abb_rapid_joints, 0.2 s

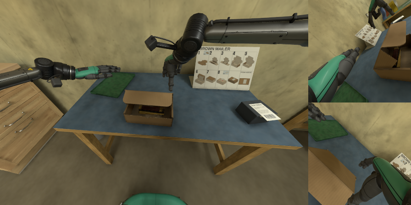R joints 124 35 -105 105 77 -65 68, 542 -40 1042, 1 5 -100, 99 15 1, 95, tips 15 -8 124, 24 100 125, 6 103 125, -10 40 66, -21 39 60. L joints 108 71 -108 87 -27 41 108, 586 273 984, 26 -35 -90, -52 74 -44, 29, tips 55 -104 74, 27 -144 97, 4 -153 102, -18 -144 97, -40 -123 85. Torso joints 232. Base. Head 3 36. Camera 147 1 1287, 72 4 -69, 5 -100 -1
T_ROB_R: MoveAbsJ [123.6,35.2,-105.1,105.0,76.8,-64.8,67.5], vmax, fine, tool0;
T_ROB_R: g_MoveTo 94.9;
T_ROB_R: Set_thumb [14.7,-8.3,123.8];
T_ROB_R: Set_index [23.5,100.4,125.3];
T_ROB_R: Set_middle [6.1,102.9,125.0];
T_ROB_R: Set_ring [-9.6,39.9,66.0];
T_ROB_R: Set_little [-21.5,38.6,59.7];
T_ROB_L: MoveAbsJ [107.6,70.6,-108.2,86.6,-27.4,41.3,108.2], vmax, fine, tool0;
T_ROB_L: g_MoveTo 29.4;
T_ROB_L: Set_thumb [55.3,-103.8,74.2];
T_ROB_L: Set_index [26.8,-143.6,96.9];
T_ROB_L: Set_middle [3.9,-152.9,102.3];
T_ROB_L: Set_ring [-17.9,-144.4,97.4];
T_ROB_L: Set_little [-39.8,-123.1,84.7];
Set_torso [231.8];
Set_base [0.0,0.0,0.0];
Set_head [2.7,35.9];

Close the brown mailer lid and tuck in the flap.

T_ROB_R: MoveAbsJ [122.2,19.7,-104.3,92.0,87.5,-75.7,74.4], vmax, fine, tool0;
T_ROB_R: g_MoveTo 80.0;
T_ROB_R: Set_thumb [14.7,0.2,124.2];
T_ROB_R: Set_index [23.6,94.7,125.1];
T_ROB_R: Set_middle [6.1,91.1,125.0];
T_ROB_R: Set_ring [-9.7,40.0,65.9];
T_ROB_R: Set_little [-21.3,39.3,59.5];
T_ROB_L: MoveAbsJ [107.8,70.6,-108.2,86.9,-27.7,41.1,108.4], vmax, fine, tool0;
T_ROB_L: g_MoveTo 29.3;
T_ROB_L: Set_thumb [55.3,-103.8,74.3];
T_ROB_L: Set_index [26.9,-143.1,97.2];
T_ROB_L: Set_middle [4.6,-153.4,101.9];
T_ROB_L: Set_ring [-18.4,-144.5,97.9];
T_ROB_L: Set_little [-39.2,-123.3,84.4];
Set_base [-0.1,-0.2,0.0];
